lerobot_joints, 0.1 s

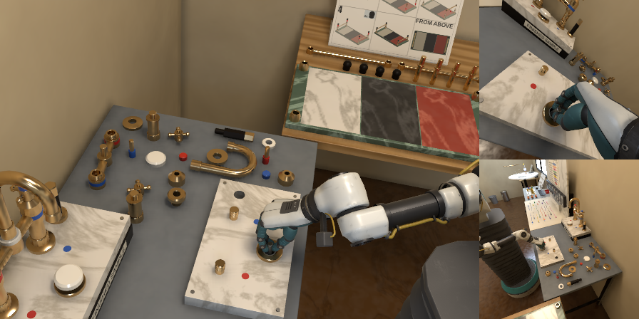R joints -31 27 118 -3 -52 42, 302 -359 54, 4 -2 -100, 94 -34 4, 0, tips 15 41 124, 24 59 126, 6 51 125, -10 43 56, -22 42 50. Torso joints 453. Base. Camera 504 299 938, -12 -72 -69, -99 9 8
{"j1.pos": -31.1, "j2.pos": 26.5, "j3.pos": 117.9, "j4.pos": -2.9, "j5.pos": -52.4, "j6.pos": 42.0, "grip.pos": 0, "thumb_x.pos": 15.1, "thumb_y.pos": 40.6, "thumb_z.pos": 123.7, "index_x.pos": 23.9, "index_y.pos": 58.9, "index_z.pos": 125.6, "middle_x.pos": 5.7, "middle_y.pos": 50.8, "middle_z.pos": 124.6, "ring_x.pos": -10.4, "ring_y.pos": 43.1, "ring_z.pos": 55.7, "little_x.pos": -21.6, "little_y.pos": 41.6, "little_z.pos": 50.5, "t1.pos": 452.8, "forward.pos": 0.0, "left.pos": 0.0, "turn_left.pos": 0.0}

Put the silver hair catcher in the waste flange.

{"j1.pos": -31.1, "j2.pos": 26.5, "j3.pos": 117.9, "j4.pos": -2.9, "j5.pos": -52.4, "j6.pos": 42.0, "grip.pos": 0, "thumb_x.pos": 14.1, "thumb_y.pos": 40.6, "thumb_z.pos": 123.7, "index_x.pos": 23.9, "index_y.pos": 57.9, "index_z.pos": 125.6, "middle_x.pos": 5.7, "middle_y.pos": 50.8, "middle_z.pos": 123.6, "ring_x.pos": -10.6, "ring_y.pos": 43.5, "ring_z.pos": 55.4, "little_x.pos": -20.8, "little_y.pos": 40.8, "little_z.pos": 51.0, "t1.pos": 452.8, "forward.pos": 0.1, "left.pos": 0.0, "turn_left.pos": 0.0}
